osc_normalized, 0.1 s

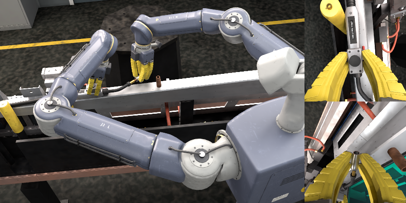R 626 239 1082, -6 16 -99, -94 -34 0, 16. L 610 451 1102, 8 34 -94, 97 -26 -1, 31. Camera -341 451 2008, 65 -17 -74, -32 -95 -6

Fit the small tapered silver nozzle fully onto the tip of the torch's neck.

[-0.011, 0.028, 0.001, 0.000, 0.000, 0.000, 0.94, 0.000, 0.000, 0.000, 0.000, 0.000, 0.000, 0.94]
